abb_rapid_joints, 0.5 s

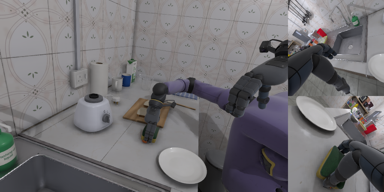R joints -37 86 53 117 101 -58 -27, 461 -405 18, 5 -5 -100, 69 72 0, 80, tips 16 -8 105, 26 88 106, 7 88 106. L joints 133 -3 -64 84 79 -115 82, 449 -61 314, 0 0 -100, -100 0 0, 83, tips 17 11 104, 26 -92 107, 7 -92 107. Torso joints 202. Camera 817 115 436, -46 -81 -36, -89 45 12
T_ROB_R: MoveAbsJ [-37.2,85.9,53.4,117.2,101.1,-58.3,-26.9], vmax, fine, tool0;
T_ROB_R: g_MoveTo 79.7;
T_ROB_R: Set_thumb [15.5,-7.7,104.8];
T_ROB_R: Set_index [26.3,87.7,105.9];
T_ROB_R: Set_middle [7.2,87.7,105.9];
T_ROB_L: MoveAbsJ [133.4,-2.7,-63.7,83.7,79.4,-115.5,82.4], vmax, fine, tool0;
T_ROB_L: g_MoveTo 82.6;
T_ROB_L: Set_thumb [16.8,10.8,104.2];
T_ROB_L: Set_index [26.3,-91.8,106.6];
T_ROB_L: Set_middle [7.2,-91.8,106.6];
Set_torso [202.0];

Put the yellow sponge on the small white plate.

T_ROB_R: MoveAbsJ [-36.7,82.4,53.8,124.4,97.1,-59.6,-21.5], vmax, fine, tool0;
T_ROB_R: g_MoveTo 64.3;
T_ROB_R: Set_thumb [16.3,-2.2,106.2];
T_ROB_R: Set_index [26.3,84.3,106.7];
T_ROB_R: Set_middle [7.2,84.6,106.9];
